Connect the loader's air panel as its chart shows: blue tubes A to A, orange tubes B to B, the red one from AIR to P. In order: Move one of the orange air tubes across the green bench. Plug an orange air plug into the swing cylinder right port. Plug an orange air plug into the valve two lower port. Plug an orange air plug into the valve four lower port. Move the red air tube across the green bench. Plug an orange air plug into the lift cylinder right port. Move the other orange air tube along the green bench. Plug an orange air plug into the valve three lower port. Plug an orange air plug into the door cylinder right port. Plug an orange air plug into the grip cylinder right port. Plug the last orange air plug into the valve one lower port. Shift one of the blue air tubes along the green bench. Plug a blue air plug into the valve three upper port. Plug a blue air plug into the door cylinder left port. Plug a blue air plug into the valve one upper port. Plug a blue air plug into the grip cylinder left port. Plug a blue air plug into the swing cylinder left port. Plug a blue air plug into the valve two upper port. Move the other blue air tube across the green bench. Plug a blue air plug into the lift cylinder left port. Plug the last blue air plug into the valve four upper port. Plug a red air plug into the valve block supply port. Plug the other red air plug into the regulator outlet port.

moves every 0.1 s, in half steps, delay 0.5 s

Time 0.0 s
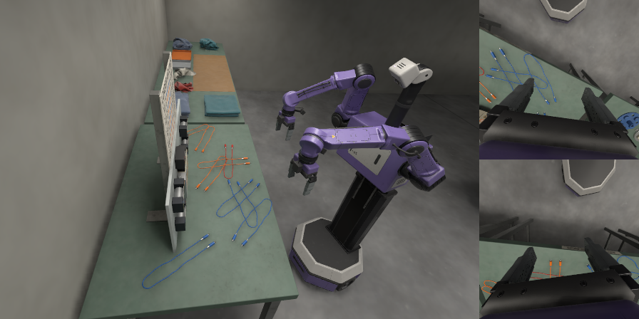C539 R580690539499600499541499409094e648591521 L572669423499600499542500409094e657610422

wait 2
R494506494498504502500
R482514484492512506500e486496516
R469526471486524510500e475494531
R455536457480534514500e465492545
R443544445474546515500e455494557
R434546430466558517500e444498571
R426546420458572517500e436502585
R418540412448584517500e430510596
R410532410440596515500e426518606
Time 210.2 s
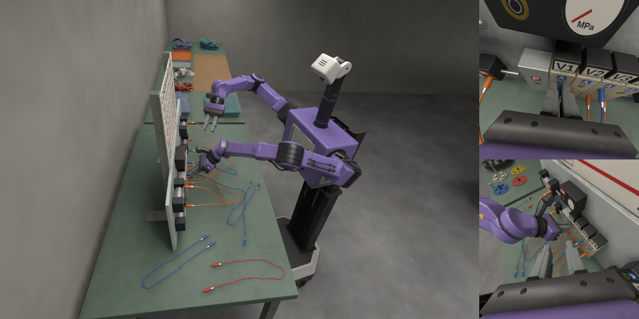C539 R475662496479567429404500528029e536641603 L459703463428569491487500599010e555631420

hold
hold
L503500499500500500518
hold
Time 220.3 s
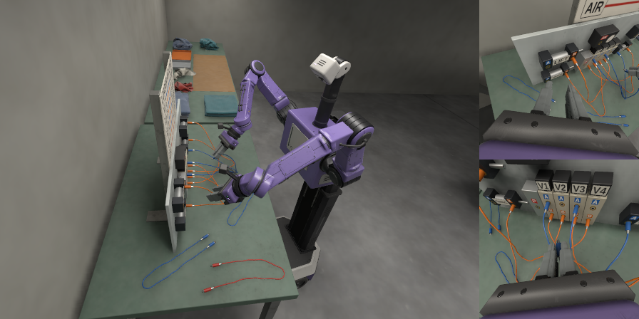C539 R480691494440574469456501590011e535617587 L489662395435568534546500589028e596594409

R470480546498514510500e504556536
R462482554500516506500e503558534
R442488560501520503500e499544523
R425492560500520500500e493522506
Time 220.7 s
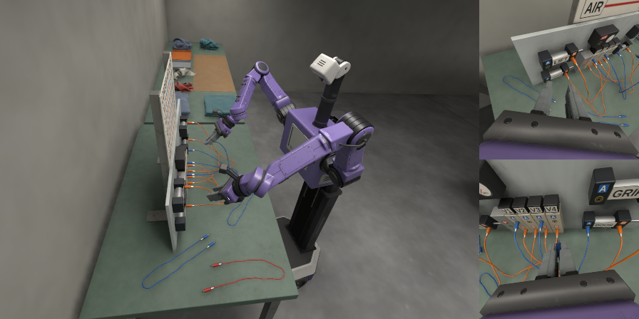C539 R472685511433571479471501596011e540624598 L489662395435568534546500589028e597594409

R424502542500516500500
R436506523
R460508507
hold
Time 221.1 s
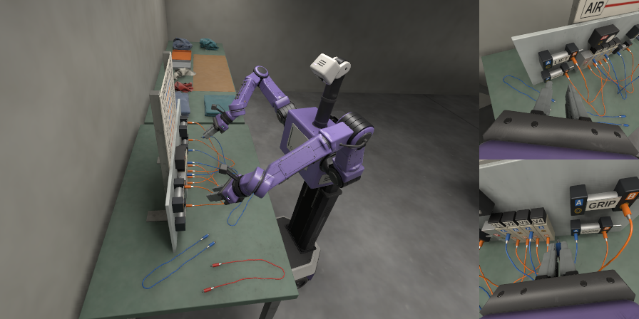C539 R466682519428567484479501598011e541633604 L489662395435568534546500589028e597594409

R496500500
hold
hold
R500500500
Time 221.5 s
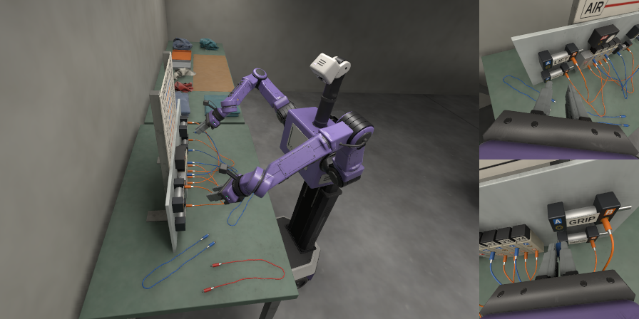C539 R455682526427568490488501599011e538633602 L489662395435568534546500589028e596594409

R496502500
R490502502
R486504503
R484502502
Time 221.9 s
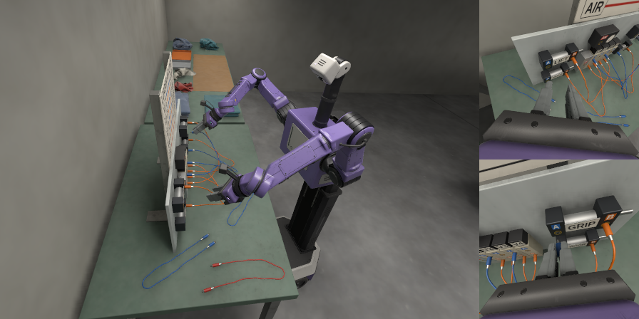C539 R454682526427567491488501599011e538633602 L489662395435568534546500589028e596594409

R483502499
R484500498
R484500498
R480500496
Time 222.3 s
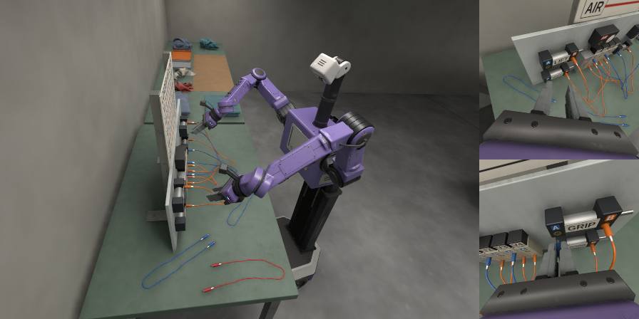C539 R452683526427567491488501599011e538633601 L489662395435568534546500589028e596594409

R478500495
R473500497
R473500497
hold
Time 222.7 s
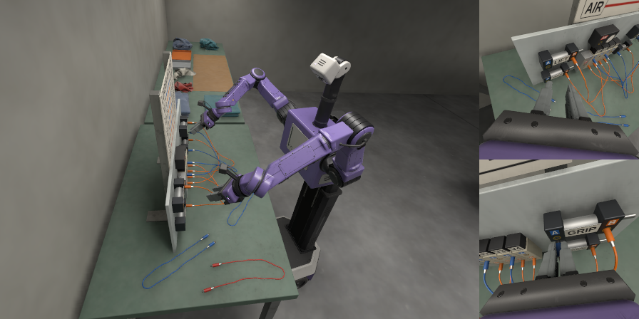C539 R449683526427568491488501599011e537632600 L489662395435568534546500589028e596594409

R487500501
R499500502
R505502504
hold
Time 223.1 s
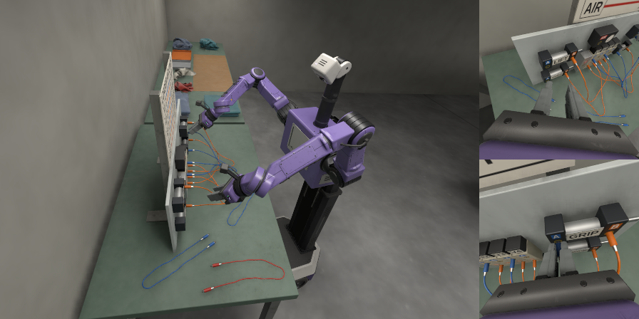C539 R447683526428568490488501599011e535631598 L490662395435568534546500589028e596594409

hold
hold
hold
hold
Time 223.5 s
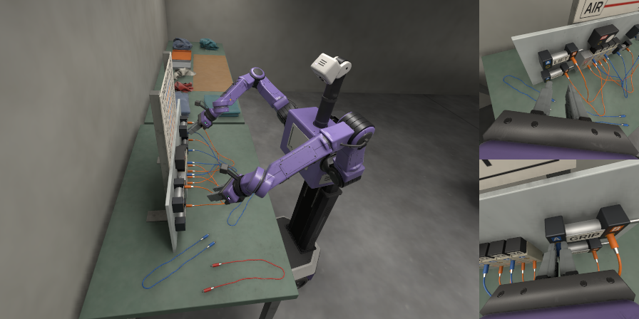C539 R447683525427568491488501599011e535632599 L489662395435568534546500589028e596594409

R504500502501502498518 L504506512500506500500e495502507
R506498502 L506514526500514500500e488502512
R516486504 L508528549500526500500e479506515
R526472505 L511542567500538500500e474510506
R543458505 L516558591500552500500
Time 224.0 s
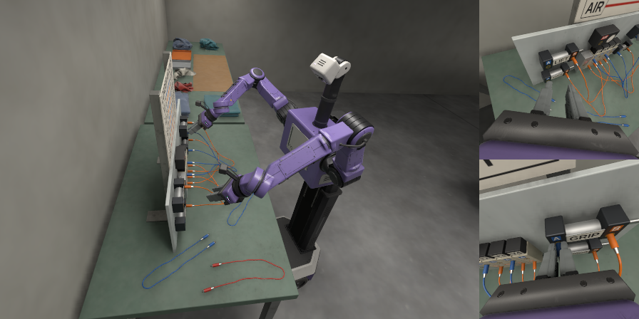C539 R447683525426567490487501599011e535632599 L489662395435568534546500589028e596594409

R554452505 L527570607500564500500e462522486
R559460505500508500500e519512521 L539582618498576499500e446526499
R559476505502518501500e511504511 L550590623495584496500e433530515
R562496507500536500500 L560594625493588495500e433532520
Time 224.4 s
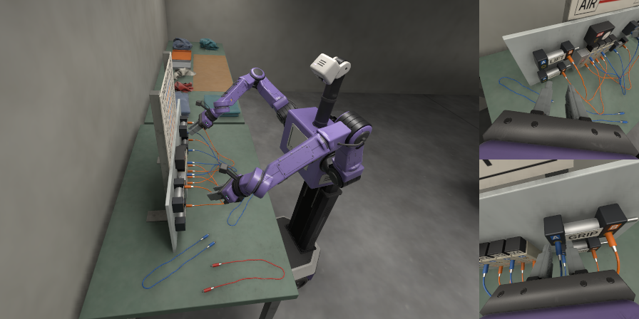C539 R449682526427568491488501599029e537632600 L490665400439568540554500584028e594595411

R566514508500552500500 L570596623492586494500e436530534
R575528508500570500500 L583594617493580497500e449524539
R581536508502584501500 L592590612494572498518
R586542508502594501500 L595586609498562499500
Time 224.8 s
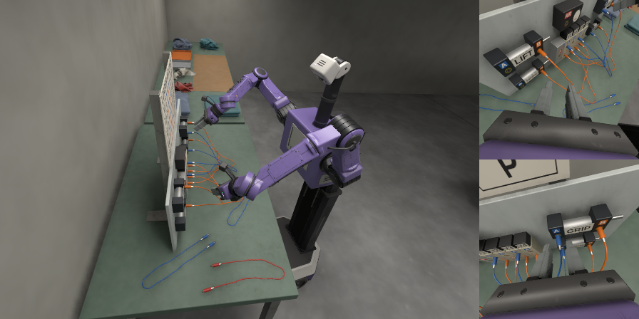C539 R457675527427567492490501600029e541633604 L494677417457569559581500559028e586599411

R588544507502596501500 L593582608500550500500
R589546505500598500500 L583574602503538499500
R592546504500598500500 L567562593504528500500
R594546503500598500500 L551544575505518498500
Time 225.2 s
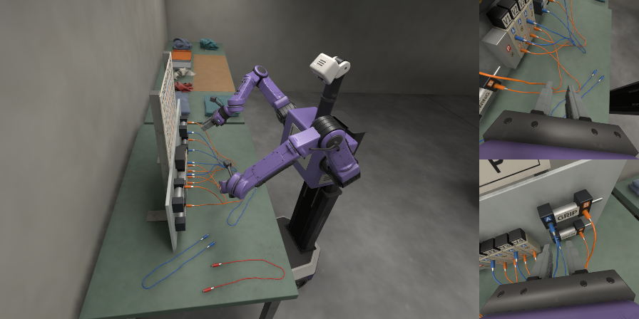C539 R469677529428568514520501598029e537624595 L505693438489573568599500515028e577603416

R595548501501598498500 L535530556505510498500
R595548501501598498500 L526522546507500499500
R595546501501598498500 L523520542509494499500
R595544501501596498500 L522520542507498499500
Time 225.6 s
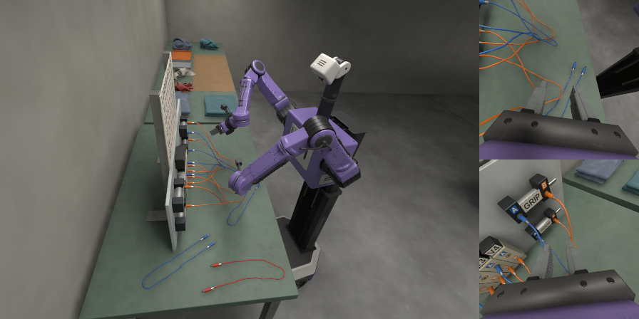C539 R484684530445568549567501574029e529615575 L519706456509572568599500487046e573606420

R593542500501594498500 L522526540504506500500
R583538498501584498500 L523540544502516501500
R572534498500572500500 L526554548500522500500
R553528498500556500500 L521558539500518500500
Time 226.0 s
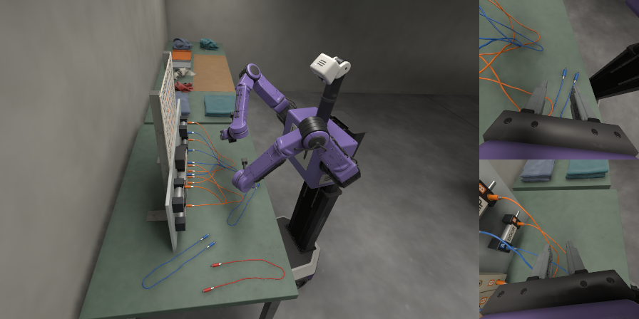C539 R501692531479568571596501528029e522618563 L525711465513570570598500482046e571607420

R538520498500540500500 L513552525500512500500
R522512499501524498500 L508534512500506500500
L503518503
hold
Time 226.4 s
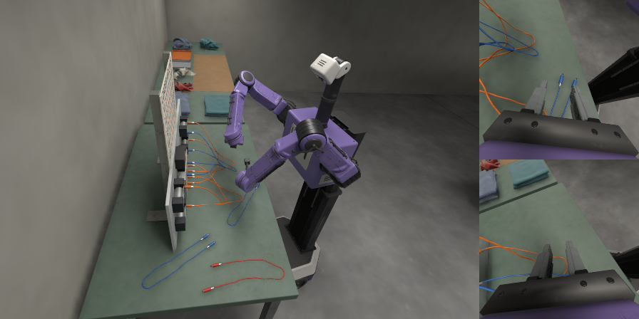C539 R516699530516568572598500478029e516629565 L529717472516568571598500478046e567611422

hold
hold
hold
Le500506478
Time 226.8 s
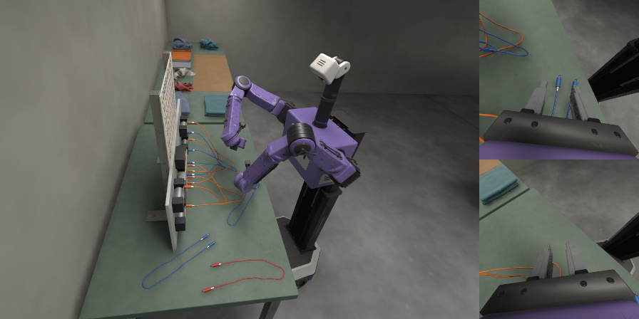C539 R522702529531568567590500457029e515634568 L531724477521568570596500471046e562616423

Le501512455
Le501518440
Le501520440
hold
hold
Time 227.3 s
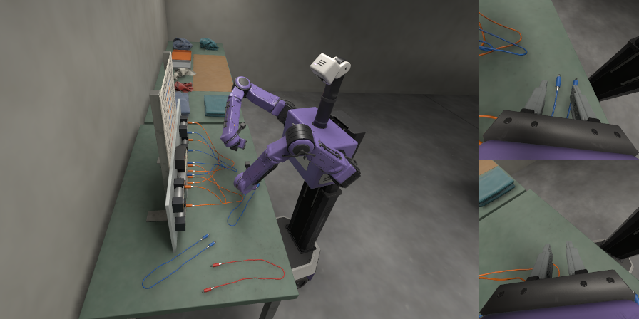C539 R523702529532567566590500456029e515635568 L531725477521568570596500471046e562616423

hold
hold
hold
hold
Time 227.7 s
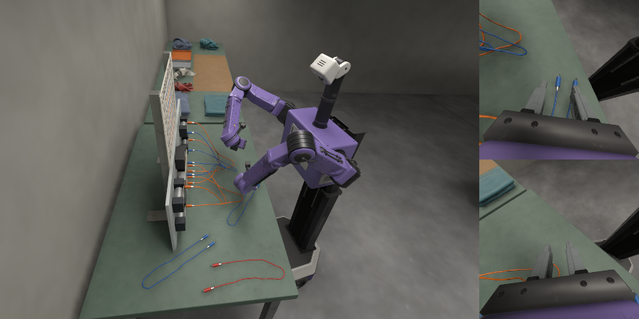C539 R523702529532567566590500456029e515634568 L531725477521568570596500471046e562619414

L504510512500500500482e493504512
L507520525500502500500e487508527
L511532535e480518533
L511536537
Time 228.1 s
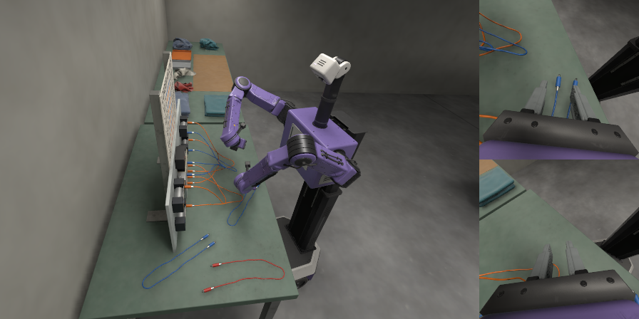C539 R523702529532567566590500456029e515634568 L531725477521568570596500471046e563619413

L507536529
L505534519
hold
L503512503500500500472
hold
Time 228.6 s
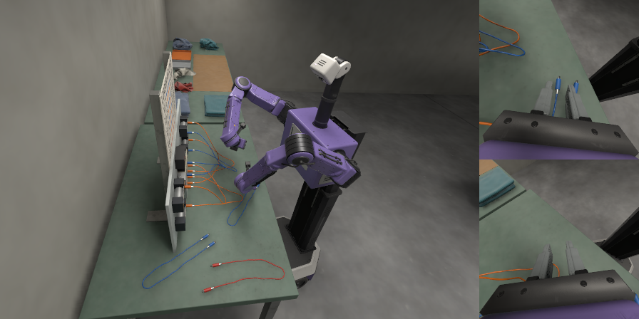C539 R523702529532567566590500456029e515635568 L532728481522568570595500470028e560622417

hold
hold
hold
hold
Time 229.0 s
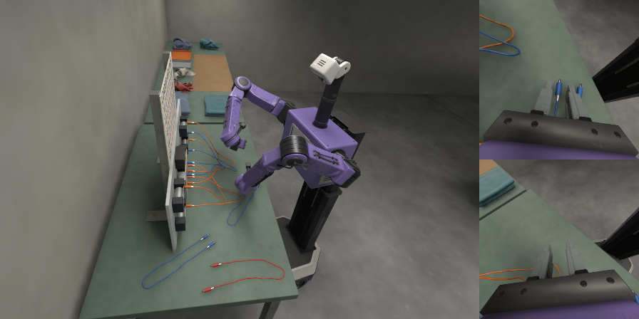C539 R523702529532567567590500456029e515634568 L533733484522568570595500470028e558625418

L500500500
L500484500
L498464499
L491442490500492500500
L485434479500484500500
L479442467500476500500
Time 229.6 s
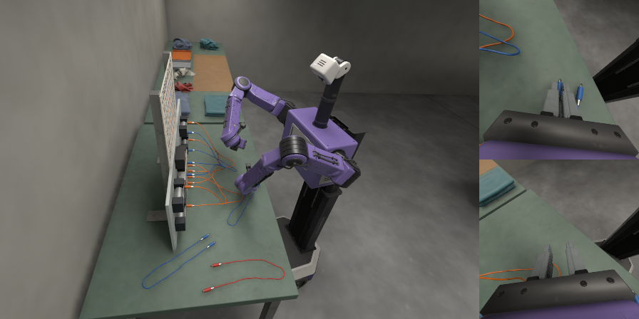C539 R523702529532567566590500456029e515635568 L533733484522568570595500470010e558625418

L477456462502474501500
L484468476503476499500
L493474495504482500500
L501478507504484500500
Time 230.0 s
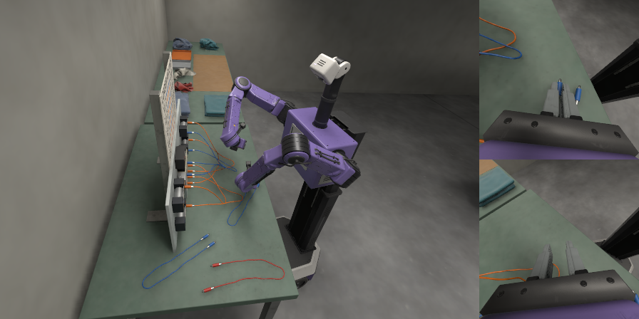C539 R523702529532567566590500456029e515634568 L532727483520568570596500472010e562619417

L504478510504484500500
L499476497504476500500
L491472479504468500500
L480464455506452500500
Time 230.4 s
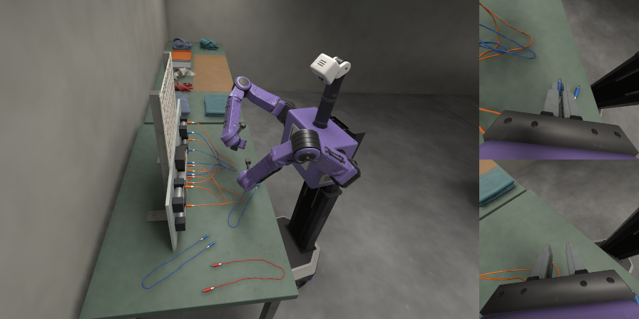C539 R523702529532567567590500456029e515635568 L529720478511568573599500486010e567614413

L471460429506438500500
L459458401506424502500
L453460374506416502500
L446464356504412502500
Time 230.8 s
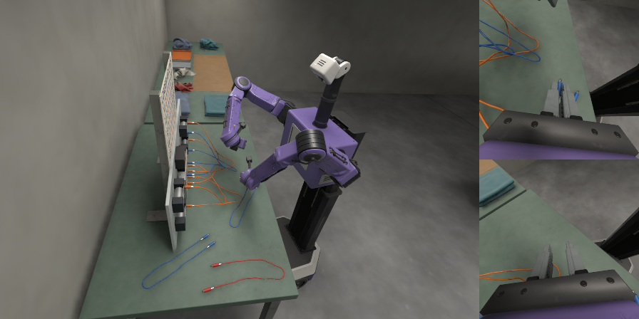C539 R523702529532567566590500456029e515635568 L529716479502566575600500497010e570612409

L440470347503412499500e628576356
L436476347499416497500e627626352
L432482346497416497500e612648371
L423484342497418497500e579628414
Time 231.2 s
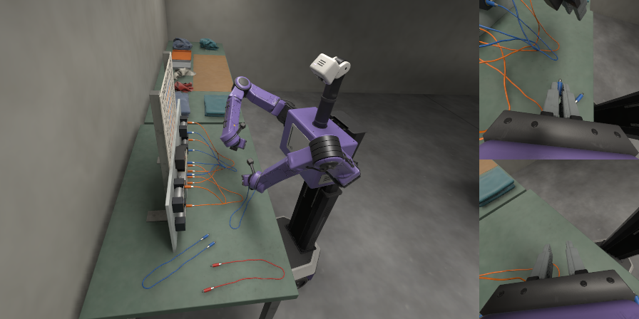C539 R523702529532567566590500456029e515635568 L524710466475563573595501532010e584610393

L413484340497418497500e541584454
L411488361497426497500e501546483
L414494384497434497500
L427498415497448497500
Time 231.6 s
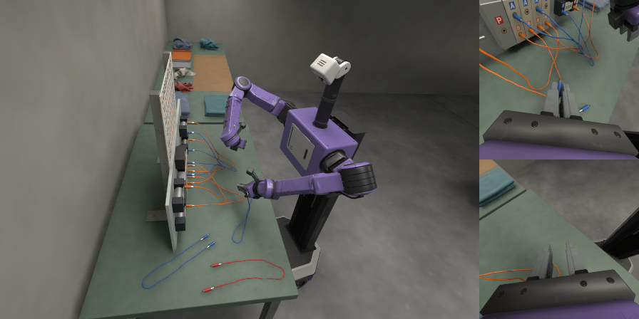C539 R523702529532567566590500456029e515635568 L515705442443562554569500573010e603626370

L438500441497460497500
L447504467497474497500
L452508484497484497500
L456508490499488497500
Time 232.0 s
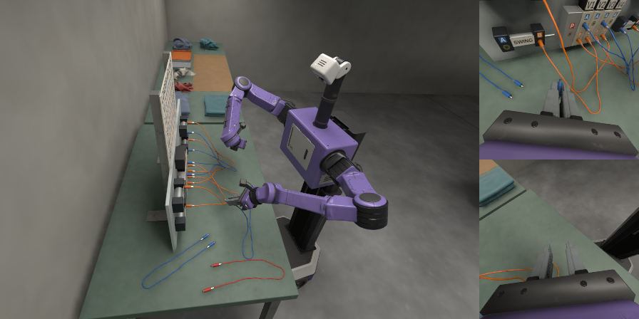C539 R523702529532567566590500456029e515635568 L503703418428565525532499595010e607636364

L460508487499488497500
L459506474501480498500
L453508461500472500500
L441520454500472500500
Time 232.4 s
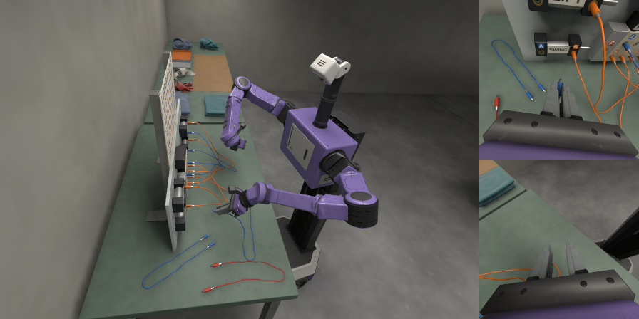C539 R523702529532567567590500456029e515634568 L493703409426567508510500599010e599635367

L430532455500476500500e437520526
L433540468500484500500e440526525
L447538482e450528520
L468526493
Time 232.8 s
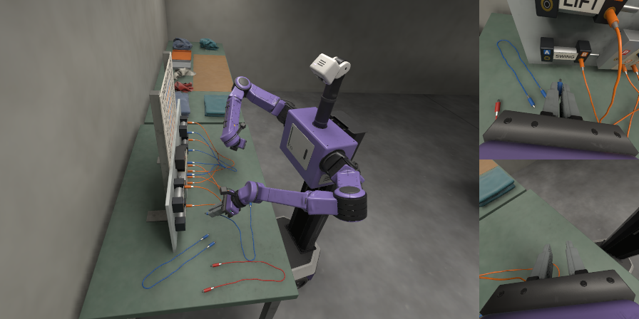C539 R523702529532567567590500456029e515634568 L486705406427568501501500600010e592634370

hold
hold
hold
hold
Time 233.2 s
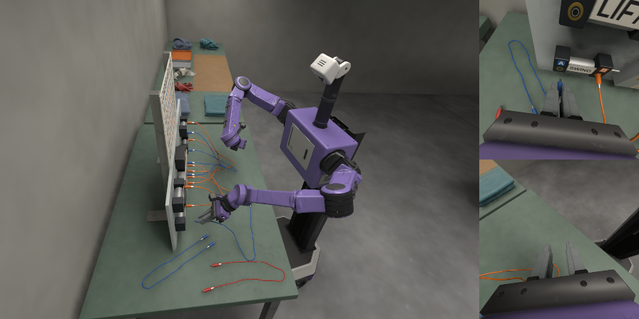C539 R523702529532567567590500456029e515635568 L476710400428569492489500599010e582637374

L491500501
L485500500
L482500501
L483500499
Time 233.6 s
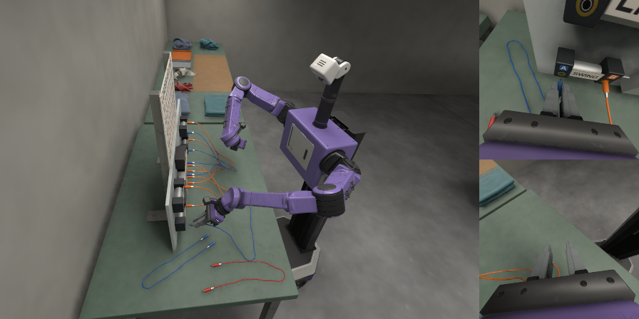C539 R523702529532567566590500456029e515635568 L473712399427568491488500599010e581638375

L481500499
L477502497
L475502498
L475502498
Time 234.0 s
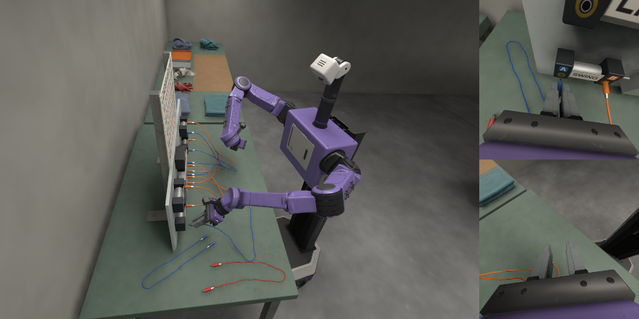C539 R523702529532567567590500456029e515635568 L471712399427568491488500599010e579638376

L477502497499500502500
hold
L496500500
L504498502
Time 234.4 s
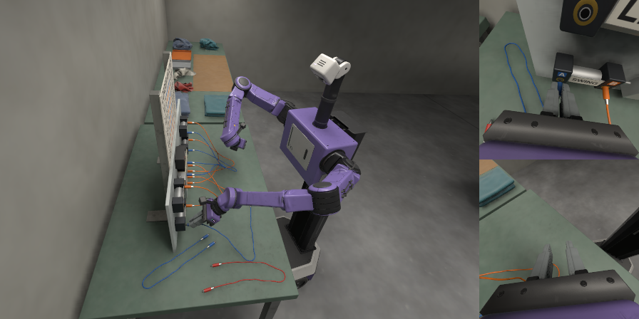C539 R523702529532567567590500456029e515635568 L469713399428568491488500599010e577638378

L506498502
hold
hold
hold
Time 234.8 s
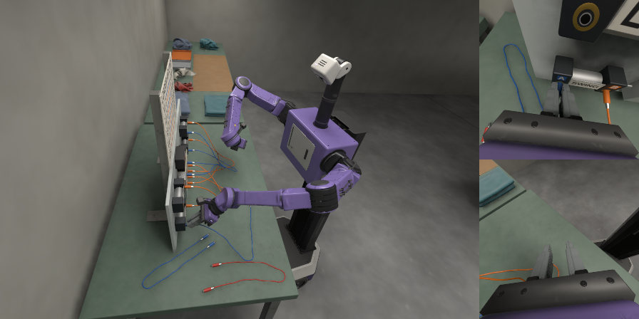C539 R523702529532567567590500456029e515635568 L467713399428569491488500599010e576638379

hold
R492494510497494501500 L503498503500500500519
R483488519494484504500 L506496502
R469474533487472505500 L516486504
